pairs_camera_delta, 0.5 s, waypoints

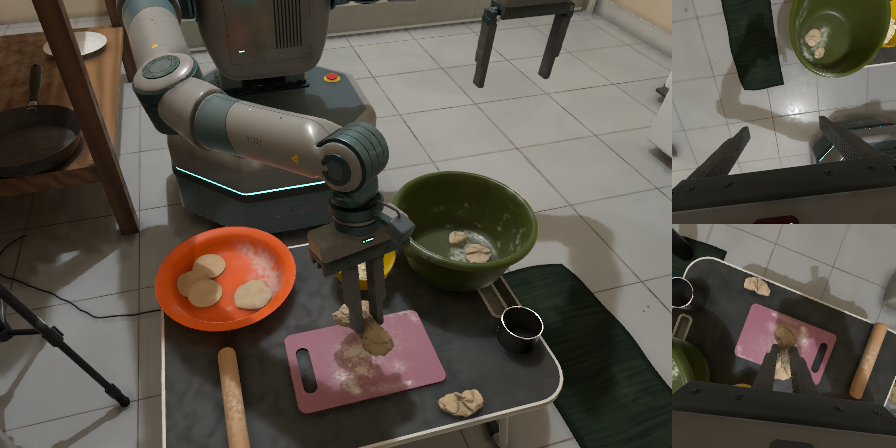R 45 139 754, 10 85 52, -89 31 -34, 22. L 335 -283 975, -1 73 68, -96 18 -20, 128. Camera 964, 1 -73 -68

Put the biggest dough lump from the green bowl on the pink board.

R: position x=-16 y=+59 z=+22 rotation rx=-0.4 ry=-2.1 rz=-1.8 grip=-2 | L: position x=+0 y=+0 z=+0
